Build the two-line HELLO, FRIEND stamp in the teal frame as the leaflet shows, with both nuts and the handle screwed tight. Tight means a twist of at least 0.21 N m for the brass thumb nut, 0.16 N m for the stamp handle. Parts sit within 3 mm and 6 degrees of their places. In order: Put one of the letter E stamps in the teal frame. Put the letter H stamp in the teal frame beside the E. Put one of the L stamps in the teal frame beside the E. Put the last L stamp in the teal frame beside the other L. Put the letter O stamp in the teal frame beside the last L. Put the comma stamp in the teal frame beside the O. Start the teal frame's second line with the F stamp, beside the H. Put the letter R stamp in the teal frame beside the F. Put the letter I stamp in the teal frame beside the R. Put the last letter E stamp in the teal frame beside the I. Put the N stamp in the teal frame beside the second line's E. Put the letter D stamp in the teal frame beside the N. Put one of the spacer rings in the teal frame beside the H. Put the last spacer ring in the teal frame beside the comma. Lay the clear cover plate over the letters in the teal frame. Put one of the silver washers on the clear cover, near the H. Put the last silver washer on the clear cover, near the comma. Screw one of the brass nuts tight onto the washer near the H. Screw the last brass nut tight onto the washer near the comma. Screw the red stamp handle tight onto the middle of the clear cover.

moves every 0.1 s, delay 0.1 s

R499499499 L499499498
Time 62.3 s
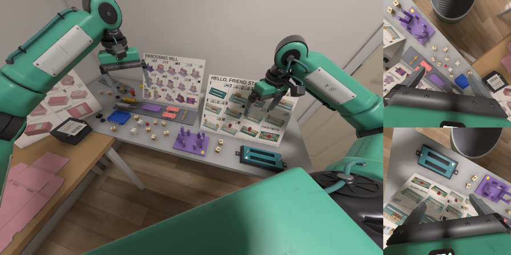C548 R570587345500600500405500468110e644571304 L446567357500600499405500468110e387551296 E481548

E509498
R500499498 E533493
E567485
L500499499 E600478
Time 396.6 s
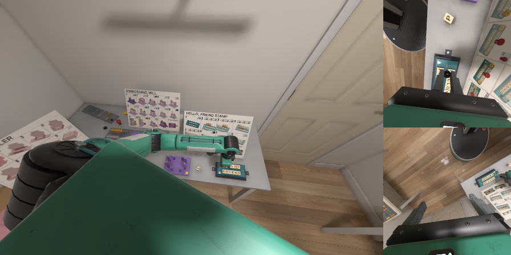C552 R634586256500600499413500549110e653569173 L547683323500600500515500599016e454631330 E529552

L499504499
hold
hold
hold
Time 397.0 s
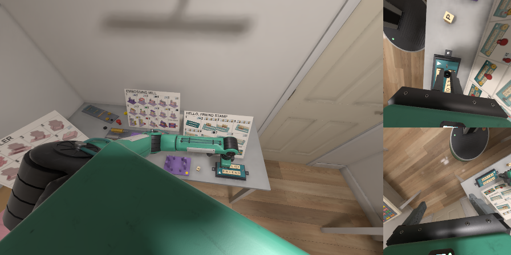C552 R634586256500600499413500549110e653569173 L547685323500600500515500599016e454631329 E529552

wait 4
L497499501
hold
hold
hold
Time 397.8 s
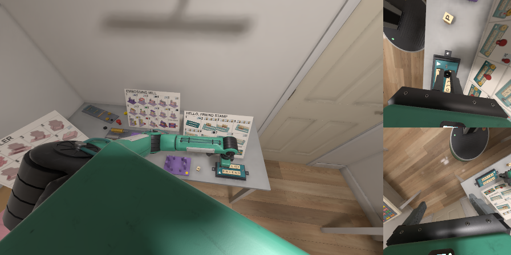C552 R634586256500600499413500549110e653569173 L546685323500600500515500599016e453631329 E529552

L499502499
L499504499
L498506499
L497508500
L497509499
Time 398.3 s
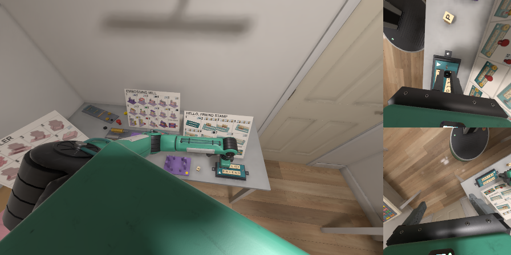C552 R634586256500600499413500549110e652569173 L546687323500600500515500599016e453631329 E529552

L498509499
L498508499
L498507499
L499505499
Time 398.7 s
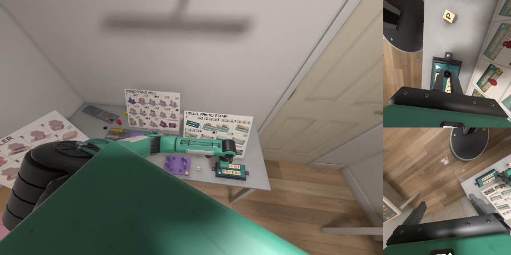C552 R634586256500600499413500549110e653569173 L546691323500600500515500599016e453632328 E529552

L500503499
L499501500
hold
hold
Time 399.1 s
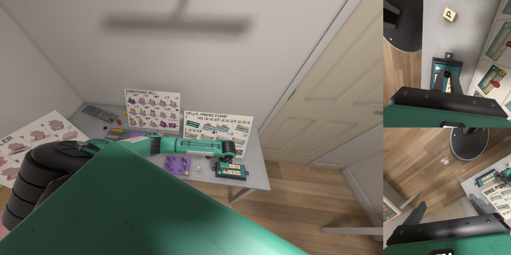C552 R634586256500600499413500549110e652569173 L546693322500600500515500599016e453633327 E529552

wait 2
L500500500
L500501500
L500501499
L499502499
L499502499
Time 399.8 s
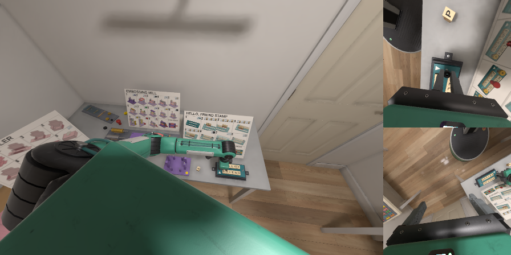C552 R634586256500600499413500549110e652569173 L546693323500600500515500599016e453633327 E529552

L499501500
L499501500
hold
L498500500
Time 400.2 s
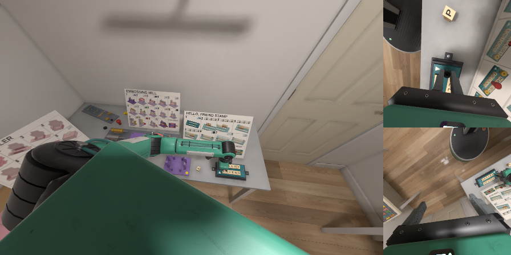C552 R634586256500600499413500549110e653569173 L546694323500600500515500599016e453633327 E529552

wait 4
L499500500
L499502500
L499504500
L499505500
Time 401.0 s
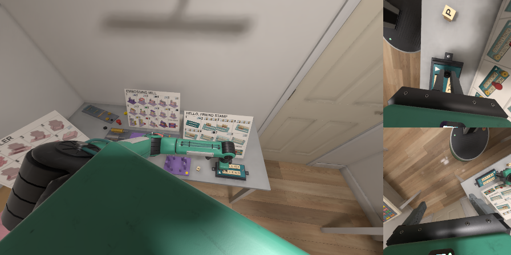C552 R634586256500600499413500549110e653569174 L546695323500600500515500599016e453633327 E529552

L499505500
L499505499
L499504500
L499504500
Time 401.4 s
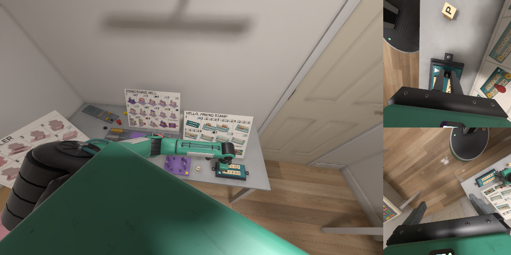C552 R634586256500600499413500549110e653569174 L546697323500600500515500599016e453634326 E529552

L499503500
L499502500
hold
hold
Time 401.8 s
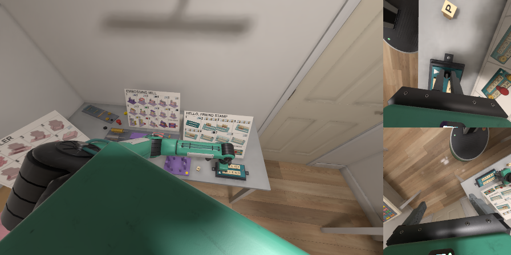C552 R634586256500600499413500549110e653569174 L546699323500600500515500599016e453634326 E529552

hold
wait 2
L499499500500500500515
L499499500500500500511
hold
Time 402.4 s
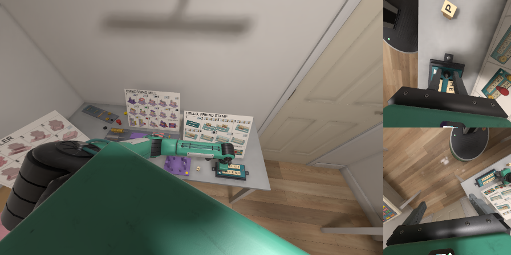C552 R634586256500600499413500549110e653569174 L546699323500600500515500599030e453634326 E529552

L499500499
hold
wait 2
L499490500e501496505
L499479500e500493508
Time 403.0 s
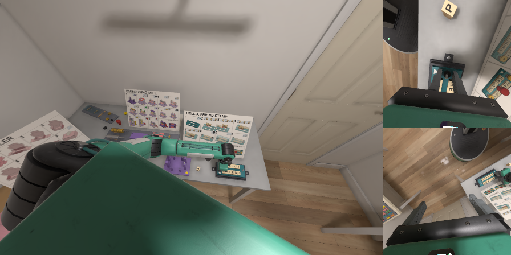C552 R634586256500600499413500549110e653569173 L546699322500600500515500599027e454634326 E529552

L497469501e498492510
L493465501500499500500e495492510
L481463502500498500500
L468463504500497500503
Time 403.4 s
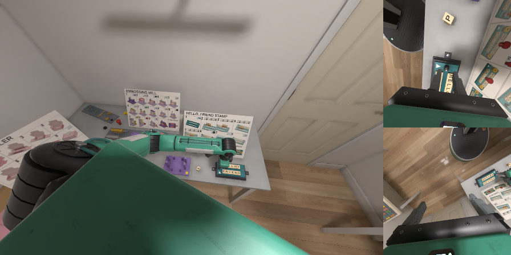C552 R634586256500600499413500549110e652569173 L545686323500600501514499599027e452631329 E529552

L460467505500496500500
L458470507500495500496
L457473508499495500500
L455475509499496501500
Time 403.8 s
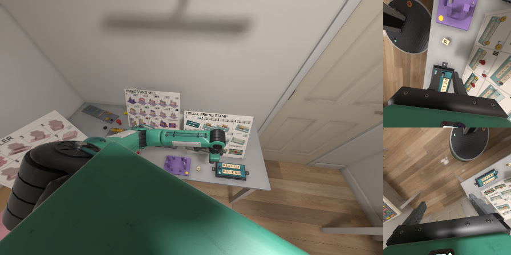C552 R634586256500600499413500549110e653569173 L527671326501600501507499600026e434625334 E529552

L452479510500496501500
L449483511500496500500
L450486510500496500500
L451487509500496500500
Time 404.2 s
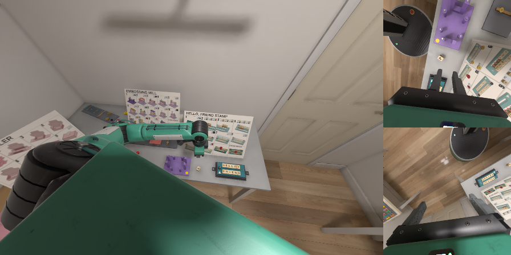C552 R634586256500600499413500549110e653569173 L509664331500600501502499600026e418620334 E529552

L451492507500496501500
L450496507500496501500
L450496508499496500500
L450495510500496500500
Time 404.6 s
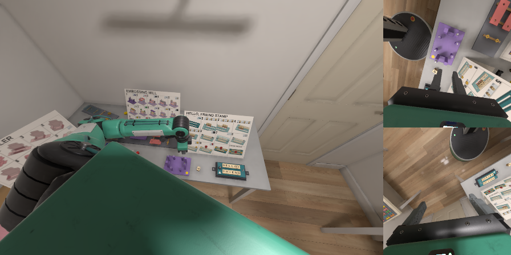C552 R634586256500600499413500549110e653569173 L488661334500600501496499600026e398609331 E529552

L449495510500496500500
L449495509500496500500
L449496509500496500500
L450496509500496500500
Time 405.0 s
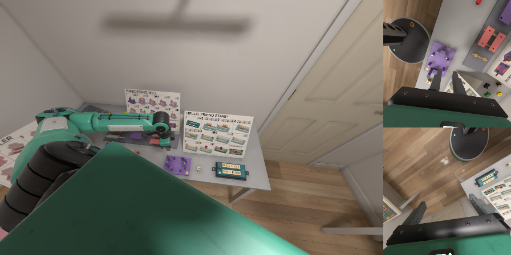C552 R634586256500600499413500549110e653569173 L467659339500600500490500599026e378591325 E529552

L449496510500496500500
L449496511500496500500
L448498510500496500500
L448500510500496500500
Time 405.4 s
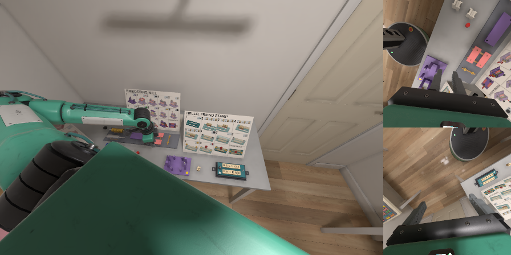C552 R634586257500600499413500549110e653569174 L446657344500600500484500599026e366568318 E529552

L451500512500496500500
L453501514500496500500
L453502516500496500500
L452503516500496500500
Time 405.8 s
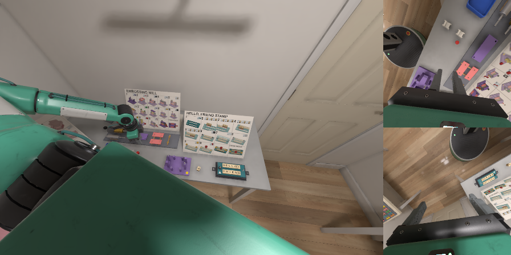C552 R634586257500600499413500549110e653569174 L425658349500600500478500598026e362547312 E529552

L453503516500497500500e499483492
L452502515500497501500
L451500514500496501500
L451500513500496500500
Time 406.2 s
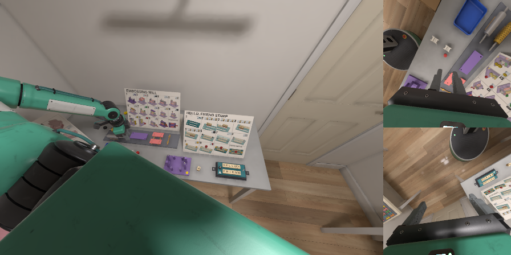C552 R634586257500600499413500549110e653569174 L405659357500600500473500596026e362538309 E529552

L452501513500496500500
L452502513500496500500
L450502513501496501500
L449501515501496501500
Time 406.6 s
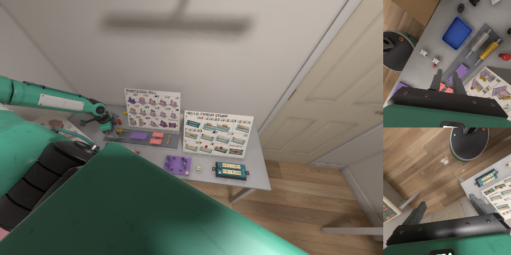C552 R634586257500600499413500549110e653569174 L385660363500600500467500595026e362534307 E529552

L451499515500497500500
L454498514500497500500
L460499512500497500500
L468501510500497500500
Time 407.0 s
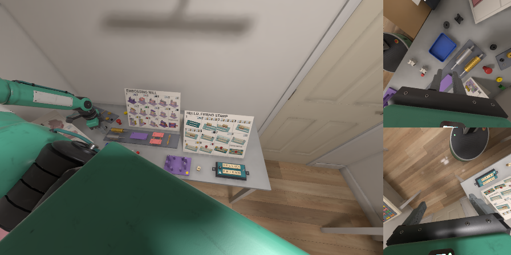C552 R634586257500600499413500549110e654569174 L364660370500600500463500593026e361536307 E529552

L477501507
L484500504501499501500
L492500502501499501500
hold
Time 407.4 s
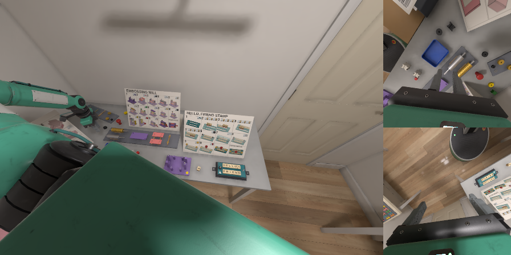C552 R634586257500600499413500549110e654569174 L355661373500600500460500592026e361540307 E529552

L500499499
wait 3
L501499498
hold
L501498498
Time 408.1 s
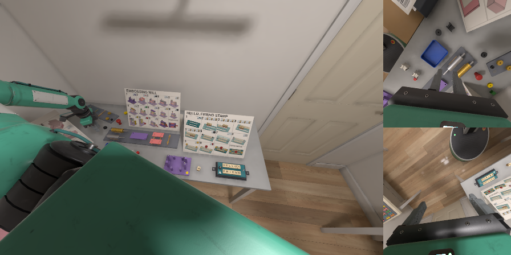C552 R634586257500600499413500549110e654569174 L355661373500600500460500592026e361540307 E529552

hold
hold
hold
B502502500
B508509500
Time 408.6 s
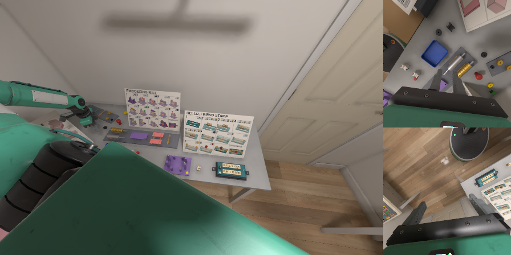C552 R634586257500600499413500549110e654569174 L355661373500600500460500592026e361540307 E529552

B516520499
L499502502 B524531498
B531539498
B536545499
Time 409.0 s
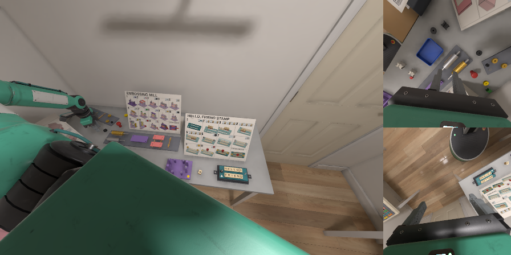C551 R634586257500600500413500549110e652570177 L355660374499600501460499592026e360540310 E529552

B539548498
B540549498
B539548498
B536545498
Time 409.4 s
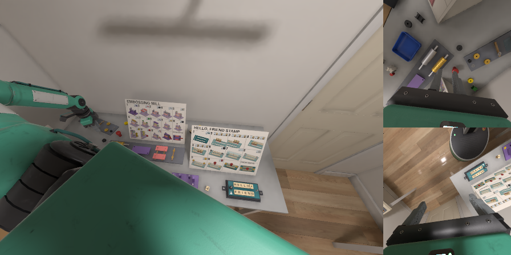C552 R634586257500600499413501549110e654570174 L356661373500600500460500592026e361540307 E529552

B531538498
B525530499
B517521500
B508510500
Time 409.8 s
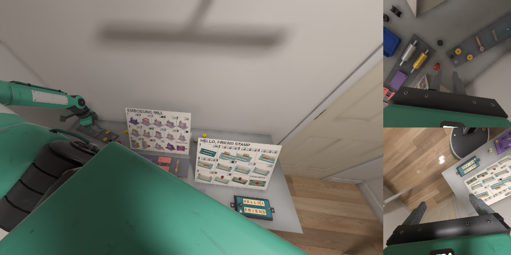C552 R634585256500600499413501549110e654569172 L356661372500600500460500592026e362539306 E529552

hold
hold
hold
hold
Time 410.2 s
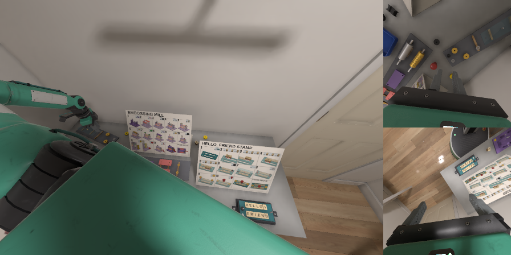C552 R634586256500600499413500549110e653569173 L356660372500600500460499592026e361539307 E529552

hold
hold
hold
hold
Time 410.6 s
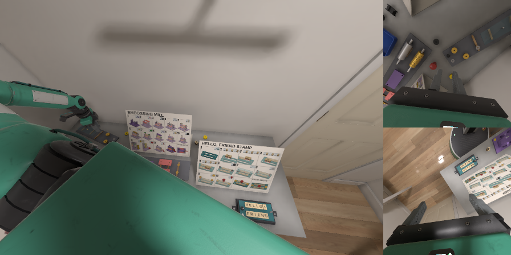C552 R634586257500600499413500549110e654570174 L356661372500600500460500592026e361540307 E529552

hold
hold
L500507500
L499517500
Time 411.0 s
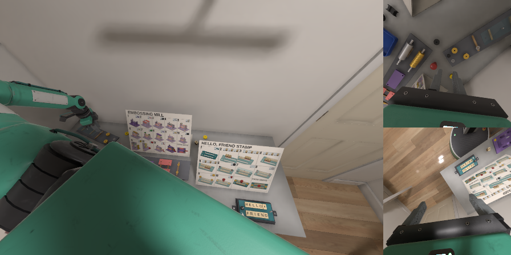C552 R634586257500600499413500549110e654570174 L355661373500600500460500592026e361540308 E529552

L499527498
L499535498
L498542499
L496545500
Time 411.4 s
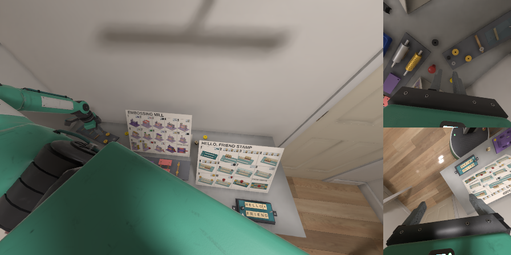C552 R634586257500600499413500549110e654569174 L355674373500600500460500592026e362552312 E529552

L496541499
L497533499
L498523499
L500516499
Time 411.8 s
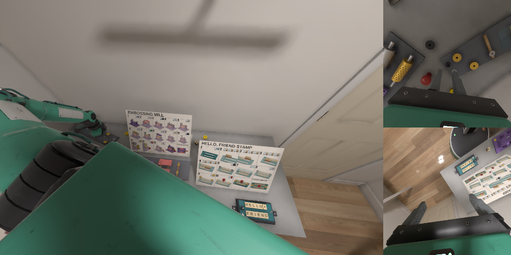C552 R634586257500600499413500549110e654569174 L354689373500600500460500592026e364562314 E529552

L501512499
L501510499
L501509499
L500507499
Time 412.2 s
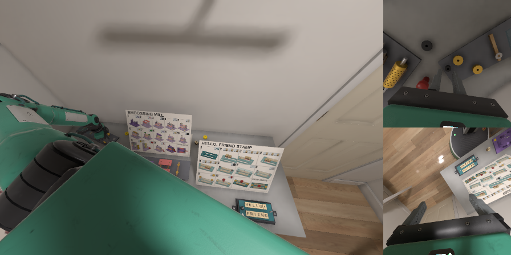C552 R634586257500600499413500549110e654569174 L354696373500600500460500592026e365568316 E529552

L500504499
L500502499
hold
hold
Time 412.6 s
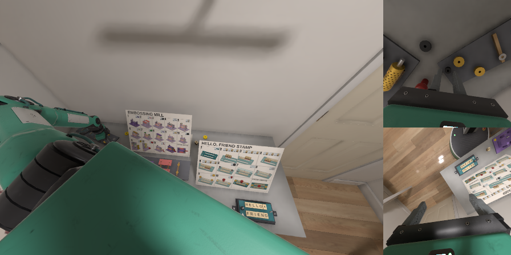C552 R634586257500600499413500549110e654569174 L354698373500600500460500592026e366571316 E529552

hold
L500499499
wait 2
L500500499
L499501500
L499503500
L499504501
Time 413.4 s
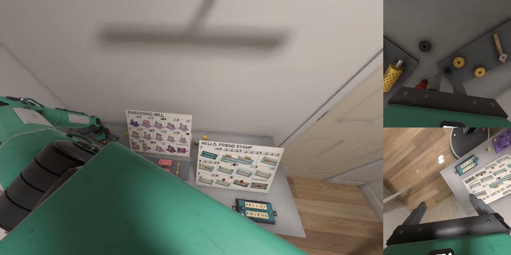C552 R634586257500600499413500549110e654569174 L353699373500600500460500592026e366571316 E529552

L500505500
L501505499
L500505499
L499504499
